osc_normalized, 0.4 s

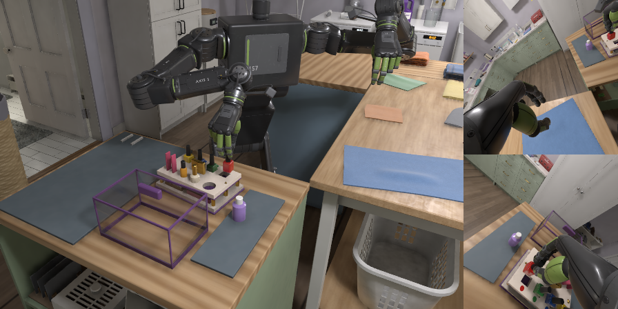R 448 -231 156, 1 0 -100, 76 -65 1, 5, tips 15 37 124, 24 55 126, 6 58 125, -10 43 56, -22 42 51. L 400 250 325, 1 0 -100, -91 42 -1, 32, tips 15 -23 124, 24 -70 125, 7 -70 125, -10 -41 66, -21 -39 60. Base. Camera 1366 -479 698, -83 23 -50, 26 96 1

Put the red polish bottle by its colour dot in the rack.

[-0.139, -0.019, -0.105, 0.011, 0.004, -0.088, 1.00, 0.000, 0.000, 0.000, 0.000, 0.000, 0.000, 0.000, 0.000, 0.000, 0.000, 0.000, 0.000, 0.000, 0.000, 0.000, 0.000, 0.000, 0.000, 0.000, 0.000, 0.000, 0.33, 0.000, 0.000, 0.000, 0.000, 0.000, 0.000, 0.000, 0.000, 0.000, 0.000, 0.000, 0.000, 0.000, 0.000, 0.000, 0.000, 0.000, 0.000]
